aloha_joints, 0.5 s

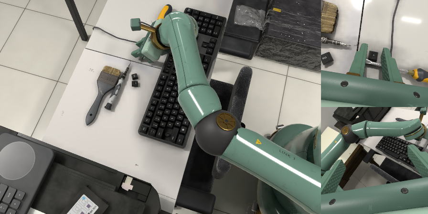R joints 128 45 -24 126 -109 116 17, 403 -134 393, 50 69 -52, 71 -67 -21, 110. L joints 121 -6 -105 60 -133 75 51, 747 -78 28, 61 -6 -79, -8 -100 1, 25. Torso joints 84. Camera 512 395 851, 13 -35 -93, -95 -30 -2
[2.105, -0.113, -1.824, 1.044, -2.325, 1.309, 0.882, 0.23, 2.229, 0.780, -0.422, 2.199, -1.903, 2.028, 0.303, 1.00, 0.084]

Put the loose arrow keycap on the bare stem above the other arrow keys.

[2.094, -0.115, -1.828, 1.039, -2.330, 1.302, 0.887, 0.20, 2.228, 0.780, -0.421, 2.200, -1.903, 2.028, 0.303, 1.00, 0.084]
